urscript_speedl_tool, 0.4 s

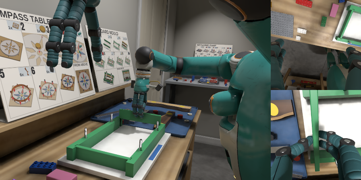R 33 263 862, -2 100 -4, -36 -4 -93, 5, tips 0 -12 144, 12 11 146, -12 11 146. L -93 19 393, 0 100 0, 20 0 98, 126, tips 0 75 145, 12 -74 147, -12 -74 147. Base. Camera 1218, 1 19 98, 100 -5 0

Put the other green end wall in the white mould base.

speedl(in_tool([-0.002, -0.001, 0.007, 0.00, 0.00, 0.00]), a=5) # right
rq_move(255) # right
set_thumb([0.000, 0.000, 0.000]) # right
set_index([0.000, 0.000, 0.000]) # right
set_middle([0.000, 0.000, 0.000]) # right
speedl(in_tool([0.000, 0.000, 0.000, 0.00, 0.00, 0.00]), a=5) # left
rq_move(0) # left
set_thumb([0.000, 0.000, 0.000]) # left
set_index([0.000, 0.000, 0.000]) # left
set_middle([0.000, 0.000, 0.000]) # left
set_base([0.000, 0.000, 0.000])
